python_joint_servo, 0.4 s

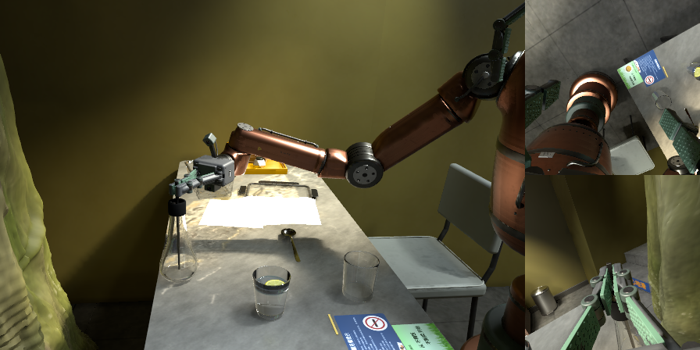R joints 12 41 50 67 100 -64 -73, 589 -747 977, 98 21 -2, 21 -98 0, 5. L joints 107 26 -49 88 107 -115 92, 505 -75 1271, 0 0 -100, 0 -100 0, 138. Torso joints 418. Camera 1224 -25 1329, -76 -57 -31, -61 79 4
right.servo_j([0.214, 0.716, 0.876, 1.171, 1.737, -1.123, -1.271])
right.gripper.move(0.005)
left.servo_j([1.866, 0.461, -0.858, 1.541, 1.866, -2.007, 1.601])
left.gripper.move(0.138)
torso.move(0.418)

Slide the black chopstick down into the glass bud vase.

right.servo_j([0.217, 0.716, 0.878, 1.157, 1.739, -1.126, -1.285])
right.gripper.move(0.000)
